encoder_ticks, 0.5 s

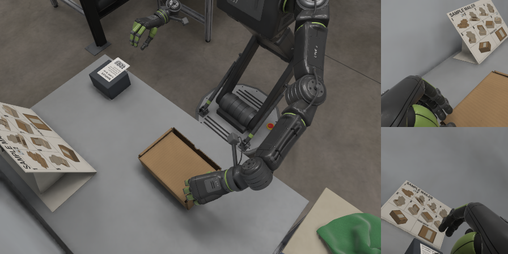R joints 12 77 -59 138 -55 -61 116, 419 -250 929, 79 11 -61, 61 -1 79, 35, tips 15 24 124, 24 73 125, 6 74 125, -10 40 65, -21 39 59. L joints 74 37 -60 33 111 -62 -36, 673 321 930, 0 -41 -91, -91 39 -18, 11, tips 15 -30 124, 21 -57 126, 4 -55 126, -12 -58 122, -28 -55 109. Torso joints 394. Base. Camera 904 573 1801, -35 -39 -85, -72 70 -2
2186,2927,1376,3617,1418,1359,3363,35,15,24,124,24,73,125,6,74,125,-10,40,65,-21,39,59,2891,2473,1371,2427,3314,1338,1633,11,15,-30,124,21,-57,126,4,-55,126,-12,-58,122,-28,-55,109,394,0,0,2048

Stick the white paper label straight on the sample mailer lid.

2153,2901,1322,3441,1169,1313,3542,28,15,31,123,24,70,125,6,71,124,-10,40,65,-21,39,58,2893,2472,1371,2424,3314,1337,1633,0,15,-41,125,21,-51,126,4,-50,126,-13,-51,122,-28,-53,109,394,0,0,2048
